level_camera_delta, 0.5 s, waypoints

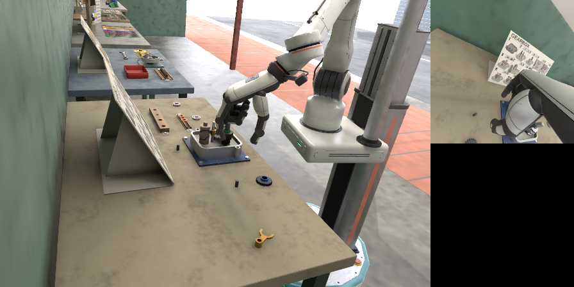R 103 386 827, 0 100 0, -100 0 6, 44, tips 21 22 176, 21 114 178, 9 62 105, -14 57 94, -31 55 85. Base. Camera 534, 4 45 89, 100 -9 0

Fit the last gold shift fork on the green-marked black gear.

R520523374498500500475t500515500i500480500m500500500l500500500 B500500500
